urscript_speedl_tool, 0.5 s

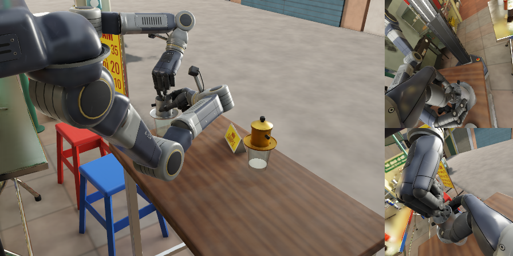R -89 501 1079, -87 47 14, 15 0 99, 49, tips 16 15 124, 24 79 125, 7 79 126, -10 43 56, -22 42 51. L -94 460 1079, 0 100 -1, 45 1 89, 0, tips 15 -37 124, 16 -54 125, 6 -45 63, -10 -42 57, -22 -41 52. Base. Camera 1437, 0 48 88, 100 0 0

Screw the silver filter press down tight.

speedl(in_tool([0.000, 0.000, 0.001, 0.00, 0.00, 0.00]), a=5) # right
rq_move(164) # right
set_thumb([0.000, 0.000, 0.000]) # right
set_index([0.000, 0.000, 0.000]) # right
set_middle([0.000, 0.000, 0.000]) # right
set_ring([0.000, 0.000, 0.000]) # right
set_little([0.000, 0.000, 0.000]) # right
speedl(in_tool([0.001, -0.001, -0.013, -0.01, 0.00, -1.48]), a=5) # left
rq_move(239) # left
set_thumb([0.000, 0.010, 0.000]) # left
set_index([-0.002, -0.010, 0.000]) # left
set_middle([0.000, 0.002, 0.013]) # left
set_ring([0.000, 0.002, 0.008]) # left
set_little([-0.001, 0.002, 0.006]) # left
set_base([0.000, 0.000, 0.000])
